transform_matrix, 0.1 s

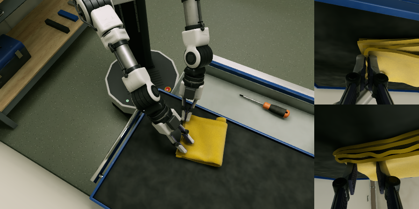R 842 11 993, 58 40 -71, -57 82 0, 28. L 747 48 998, 45 -29 -85, 57 82 2, 3. Camera 1087 -117 1766, -47 9 -88, 28 96 -5
right matrix: -0.580 -0.571 0.581 0.842 -0.405 0.821 0.402 0.011 -0.706 -0.002 -0.708 0.993; gripper: 0.028
left matrix: -0.691 0.568 0.447 0.747 0.488 0.823 -0.292 0.048 -0.534 0.017 -0.846 0.998; gripper: 0.003

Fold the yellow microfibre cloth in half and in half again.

right matrix: -0.581 -0.571 0.581 0.842 -0.405 0.821 0.402 0.011 -0.706 -0.002 -0.708 0.993
left matrix: -0.689 0.573 0.444 0.747 0.492 0.820 -0.294 0.047 -0.532 0.016 -0.846 0.996; gripper: 0.001
